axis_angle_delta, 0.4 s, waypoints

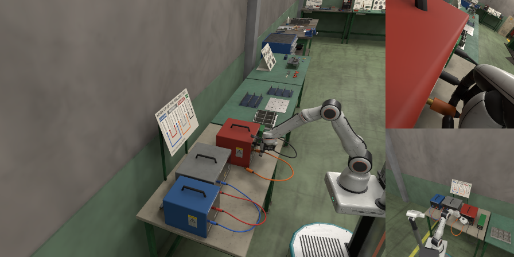R 576 -331 60, 16 -8 -98, -31 -95 3, 6, tips 25 46 154, 26 84 155, 9 64 89, -14 61 79, -31 59 72. Base. Camera 792 1402 1318, 15 -84 -52, -99 -16 -3

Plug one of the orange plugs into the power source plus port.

position: 0.5 -0.1 0.1; rotation: -0.33 -0.56 0.76 0.1; gripper: 0.0; thumb: 0.3 2.0 -0.9; index: 0.3 -1.9 -1.0; middle: 0.0 0.0 0.0; ring: 0.0 0.0 0.0; little: 0.1 0.0 0.0
base: 0.0 0.0 0.0
